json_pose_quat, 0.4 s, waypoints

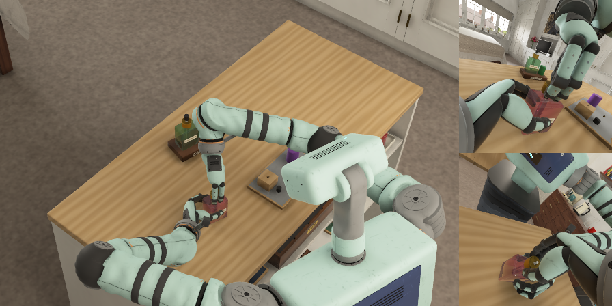R 501 29 91, 0 -1 -100, -87 49 -1, 23, tips 13 21 105, 18 57 105, 4 57 106. L 503 35 40, 1 -92 -40, -100 -1 0, 35, tips 13 -15 104, 18 -62 105, 4 -63 105. Base. Camera -473 699 1544, 55 -39 -74, -55 -83 4
{"right": {"position": [0.501, 0.029, 0.091], "rotation": [0.001, 0.505, -0.863, 0.004], "gripper": 0.023, "thumb": [0.013, 0.021, 0.105], "index": [0.018, 0.057, 0.105], "middle": [0.004, 0.057, 0.106]}, "left": {"position": [0.503, 0.035, 0.040], "rotation": [0.385, 0.594, -0.590, 0.389], "gripper": 0.035, "thumb": [0.013, -0.015, 0.104], "index": [0.018, -0.062, 0.105], "middle": [0.004, -0.063, 0.105]}, "base": [0.000, 0.000, 0.000]}

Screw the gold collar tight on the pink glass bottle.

{"right": {"position": [0.499, 0.028, 0.090], "rotation": [-0.002, 0.154, -0.988, 0.004], "gripper": 0.004, "thumb": [0.015, 0.042, 0.097], "index": [0.017, 0.043, 0.101], "middle": [0.003, 0.050, 0.103]}, "left": {"rotation": [0.384, 0.594, -0.590, 0.388], "gripper": 0.020, "thumb": [0.014, -0.039, 0.098], "index": [0.017, -0.047, 0.102], "middle": [0.004, -0.054, 0.103]}}
